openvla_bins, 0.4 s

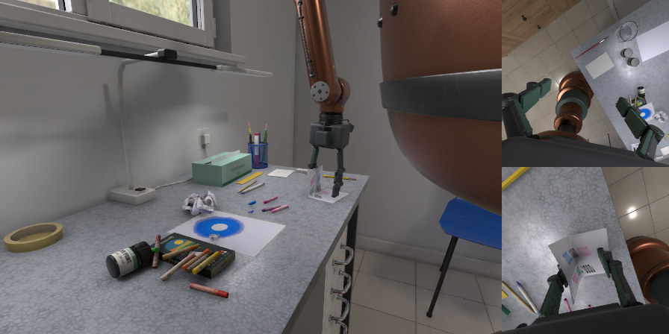R 212 57 841, -3 97 26, 78 18 -60, 57. L -144 -94 22, 1 97 23, -28 -22 93, 138. Camera 278, -1 -97 -23

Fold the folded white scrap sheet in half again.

136 125 120 150 121 153 77 128 128 128 128 128 128 255
